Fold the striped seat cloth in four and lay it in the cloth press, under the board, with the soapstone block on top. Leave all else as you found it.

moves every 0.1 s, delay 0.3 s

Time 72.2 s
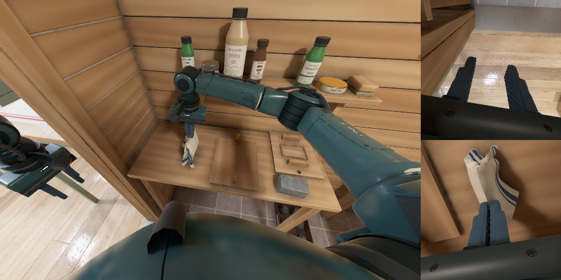C546 R477601349494600501402494517003e551553323 L397599296500600501463501407039e361536231 E488546

R513504497501500502500
R513504497501500502500
R513504497500500503500
R514503498500500503500
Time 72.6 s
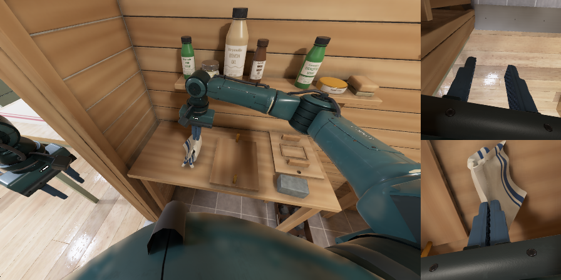C546 R483602348491600502402491517003e559555322 L397599296500600501463501407039e361536231 E488546

R514502498500500503500
R514502498500500503500
R513501498500500502500
R513500497501500502500
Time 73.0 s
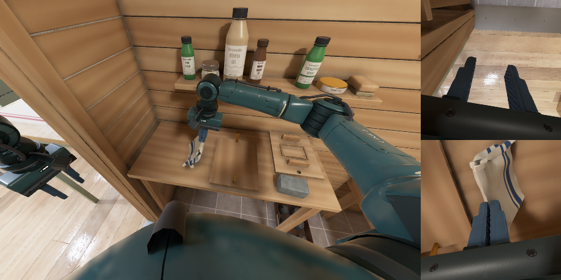C546 R488604346486599502402486517003e567557320 L397599296500600501463501407039e361536231 E488546

R513500497501500503500
R514501497500500503500
R515502497500500503500
R514502497500500503500
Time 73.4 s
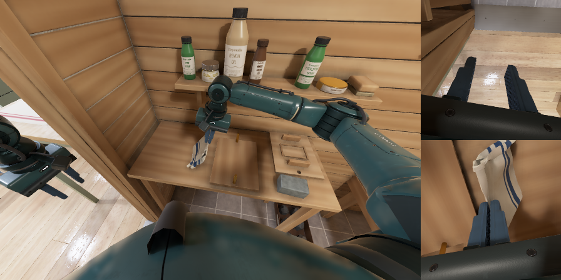C546 R494604345483598503403482517003e574558318 L397599296500600501463501407039e361536231 E488546

R514502497500500503500e518498492
R514502497500500503500
R514502497501500503500
R515502497501500503500
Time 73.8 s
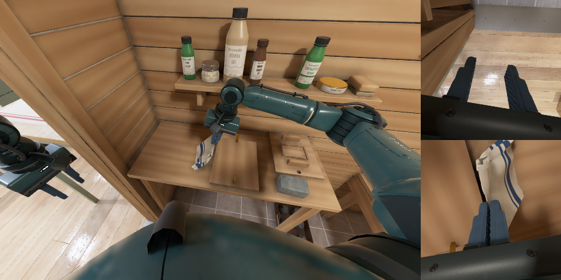C546 R500605344478598503404478517003e582559314 L397600296500600501463501407039e361536231 E488546

R515501497501500503500
R515502497500500504500
R514502498500500504500
R514502498501500504500
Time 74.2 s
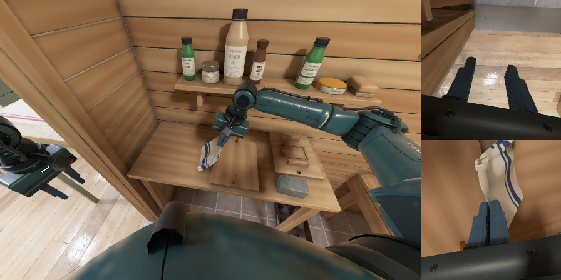C546 R506606343474596505405474516003e590559310 L397600296500600501463501407039e361536231 E488546

R513502498501500503500
R508501498500500502500
R503501499
hold
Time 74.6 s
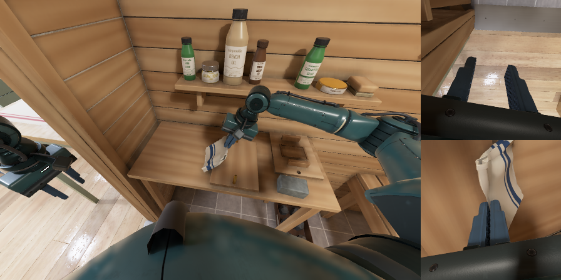C546 R512607342469595506407468516003e597559305 L397600296500600501463501407039e361536231 E488546

hold
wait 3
R506503499501500501500
R512505498501500503500
R514506497501500504500
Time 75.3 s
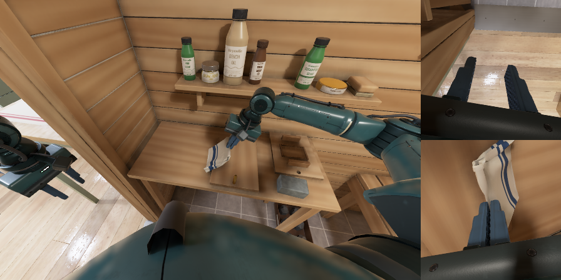C546 R513607342468595505407468516003e598560304 L397600296500600501463501407039e361536231 E488546

R512506497500500504500
R512506498500500504500
R513507498501500504500
R513507498501500503500
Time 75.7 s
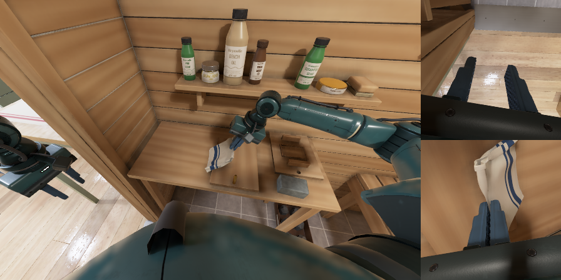C546 R517609341464593507408464516003e603560299 L397600296500600501463501407039e361536231 E488546

R512508498501500503500
R511508498501500504500
R509507498501500504500
R509507499501500503500
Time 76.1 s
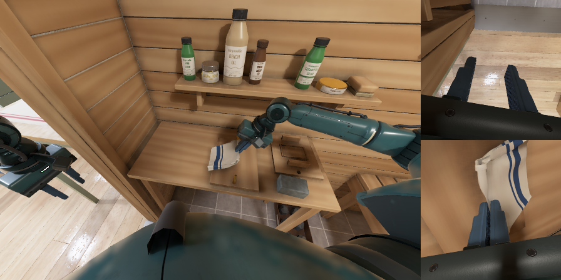C546 R523612340459591508410459516003e609559294 L397600296500600501463501407039e361536231 E488546

R509507499500500503500
R510507498500500504500
R510507497501500504500
R510507497501500503500
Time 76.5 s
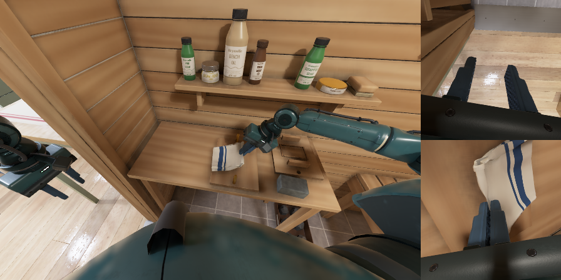C546 R527615339455589509412454515003e612559289 L397600296500600501463501407039e361536231 E488546

R509507498500500503500
R508506500500500503500
R506505500501500503500
R505504499501500503500
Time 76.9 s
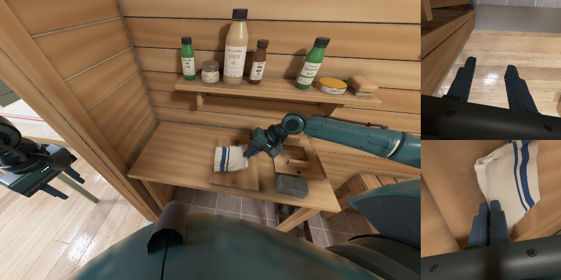C546 R531618338451586509415450515003e615558285 L397600296500600501463501407039e361536231 E488546

R506505498
R506505498500500502500
R505504499500500502500
R503502500500500502500
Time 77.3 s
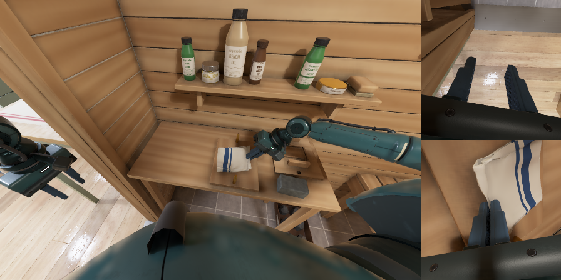C546 R534620338447584510417446514003e617557282 L397600296500600501463501407039e361536231 E488546

hold
R500500500
hold
hold
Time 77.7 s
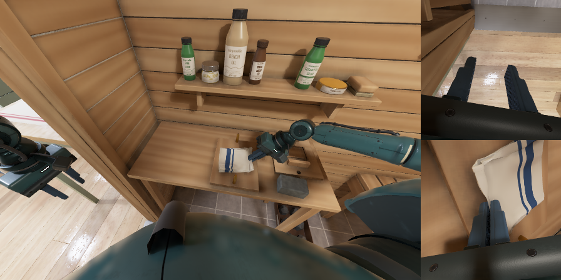C546 R536622338445583510418444514003e617557281 L397600296500600501463501407039e361536231 E488546

hold
hold
R500500500500500500514
R500500500500500500509
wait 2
R500500500500500500511
